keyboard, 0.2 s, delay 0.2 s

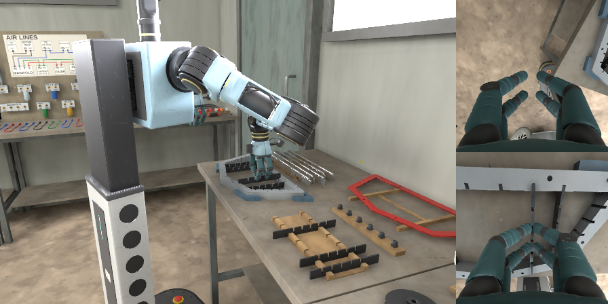R 112 424 1094, 3 100 -5, 33 -5 -94, 0, tips 19 -6 130, 19 7 131, -19 7 131, -19 -7 130. L -154 303 1480, 0 100 0, 62 0 -78, 13, tips 19 14 131, 19 -14 131, -19 -14 131, -19 14 131. Base. Camera 467, -1 29 96, 100 2 0

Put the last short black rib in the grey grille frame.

R> f8 L> x1
